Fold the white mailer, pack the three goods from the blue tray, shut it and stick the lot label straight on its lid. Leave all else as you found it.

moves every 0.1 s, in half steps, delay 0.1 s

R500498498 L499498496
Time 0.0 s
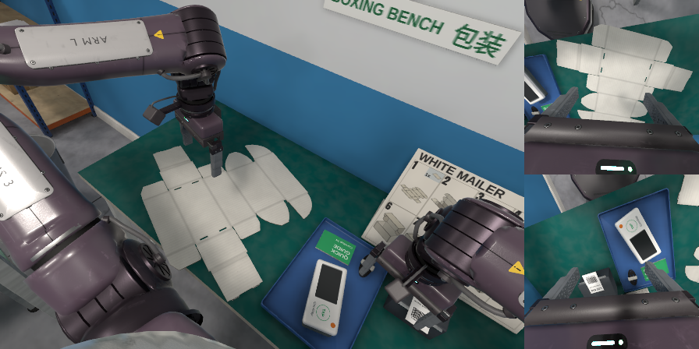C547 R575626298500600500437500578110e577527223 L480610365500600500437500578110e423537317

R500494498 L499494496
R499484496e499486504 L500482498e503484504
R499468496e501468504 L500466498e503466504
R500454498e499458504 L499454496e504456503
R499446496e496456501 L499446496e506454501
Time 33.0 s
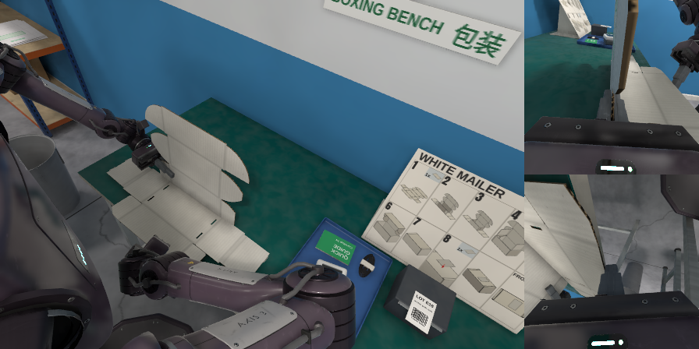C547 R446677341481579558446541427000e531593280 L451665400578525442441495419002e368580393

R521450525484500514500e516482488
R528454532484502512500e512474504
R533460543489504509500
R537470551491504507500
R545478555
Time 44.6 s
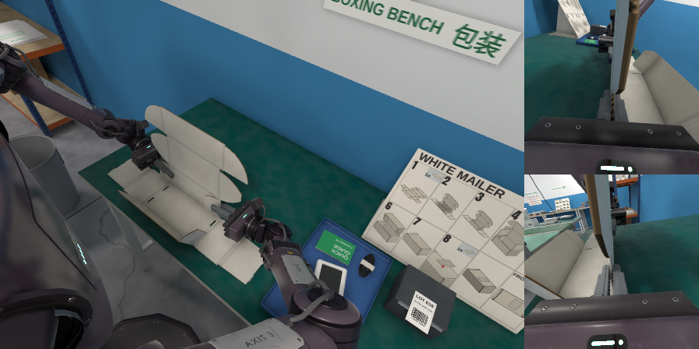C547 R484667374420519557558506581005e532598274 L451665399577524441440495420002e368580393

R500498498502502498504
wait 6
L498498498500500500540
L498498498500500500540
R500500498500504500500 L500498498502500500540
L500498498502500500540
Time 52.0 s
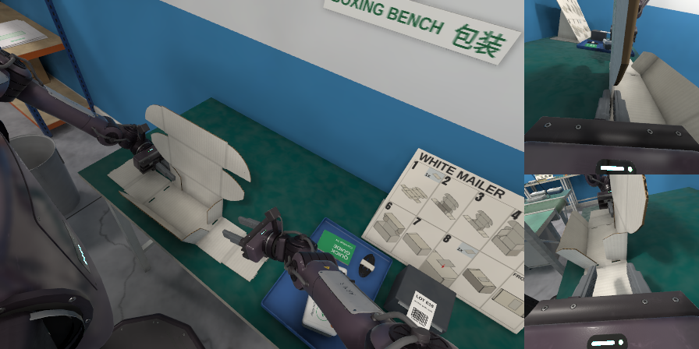C547 R499661352431545557567509574050e546576257 L453667399579519441441494419005e369585392

R501466462464558497500 L528496534
R488468468468564500500 L522498529
R477474477472568500500 L519500523502500500500
R469482490476570501500 L516500518
R461490503480570501500 L514500514502500500500
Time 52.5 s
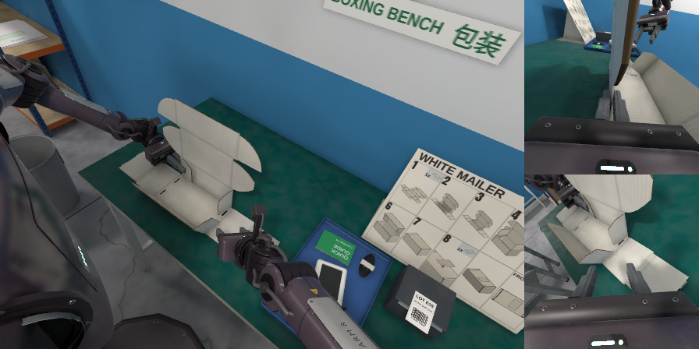C547 R497653344471565570595524518050e548569237 L459666407578519441440494420005e376589394

R455496516484572500500e496534590 L511502512
R448502523488574498500 L507502507502500500500
R457500520496558499500 L503500504
R478498511500530500500 L500498500502500500500
R496498499
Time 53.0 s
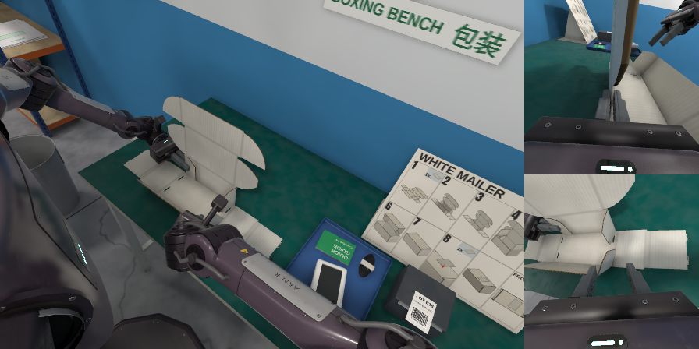C547 R485652349512573567588524459050e545581258 L461667410578519440440494420005e379591394

hold
hold
hold
hold
R498502498 L498502498
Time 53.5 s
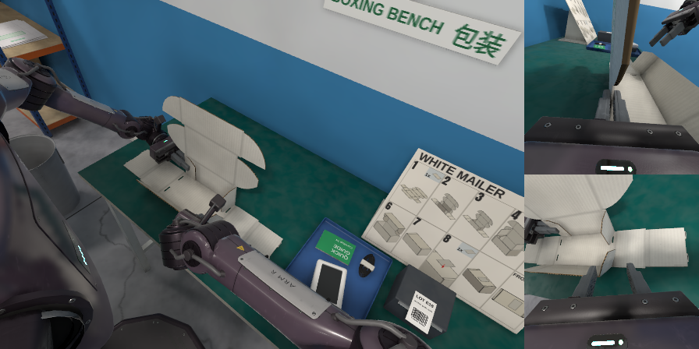C547 R485652349513573567588524458050e544583259 L461667410578519440440494420005e379591394

hold
hold
hold
R500520516499506490500
R499542536499512480500
R498546542497514477500
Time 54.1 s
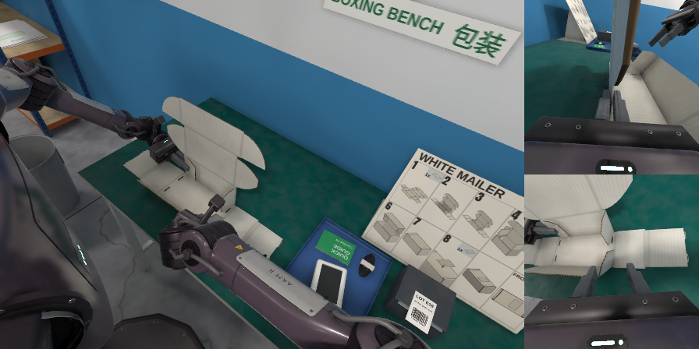C547 R485654350516573567587521456050e543585263 L461667410578519440440495420005e379591394

R501542538497514477500
R506538529498512484500
R509536523497510490500
R513532524497508492500
R513528524499506494500
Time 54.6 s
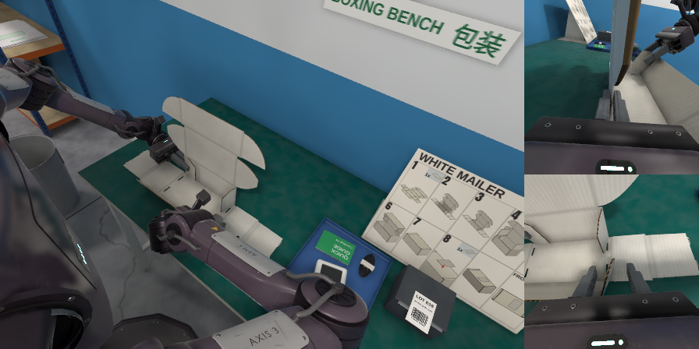C547 R486666360536570561584504446050e532595277 L461667410578519440440494420005e379591394

R515522524499506496500
R513512526496504497500
R513502526
R515496526498500502500
R516498530498502502500
